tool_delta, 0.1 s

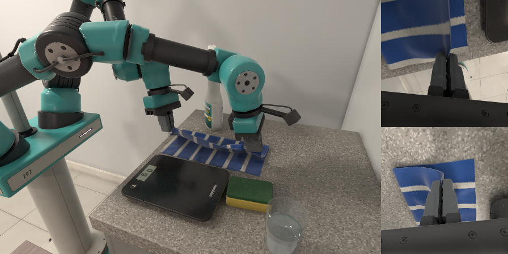R 152 327 506, 25 97 4, -41 14 -90, 2. L -81 325 620, 15 96 -22, -72 -4 -70, 3. Camera 390, -2 47 88, 100 4 0

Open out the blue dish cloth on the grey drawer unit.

R497513512494499500498 L500511515503497500502
